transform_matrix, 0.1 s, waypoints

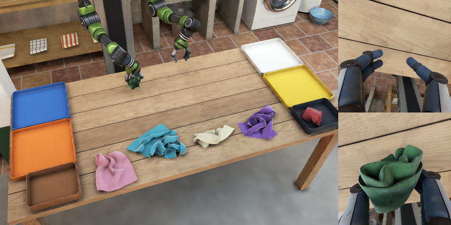R 542 -11 77, 0 0 -100, -13 -99 0, 17, tips 0 -16 145, 12 18 146, -12 18 146. L 503 301 152, 1 0 -100, 12 -99 0, 47, tips 0 33 146, 12 -32 147, -12 -31 147. Base. Camera 1975 -254 1393, -64 21 -74, 31 95 0
right matrix: 0.992 -0.129 0.002 0.542 -0.129 -0.992 0.000 -0.011 0.002 0.000 -1.000 0.077; gripper: 0.017; thumb: 0.000 -0.016 0.145; index: 0.012 0.018 0.146; middle: -0.012 0.018 0.146
left matrix: 0.993 0.120 0.006 0.503 0.120 -0.993 -0.002 0.301 0.005 0.003 -1.000 0.152; gripper: 0.047; thumb: 0.000 0.033 0.146; index: 0.012 -0.032 0.147; middle: -0.012 -0.031 0.147
base: 0.000 0.000 0.000

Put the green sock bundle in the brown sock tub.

right matrix: 0.992 -0.126 -0.003 0.542 -0.126 -0.992 -0.004 -0.012 -0.003 0.004 -1.000 0.076; gripper: 0.002; thumb: 0.000 -0.011 0.143; index: 0.012 0.014 0.145; middle: -0.012 0.013 0.145
left matrix: 0.993 0.120 0.005 0.503 0.120 -0.993 -0.001 0.301 0.005 0.002 -1.000 0.152; gripper: 0.048; thumb: 0.000 0.033 0.145
base: 0.006 -0.008 0.011
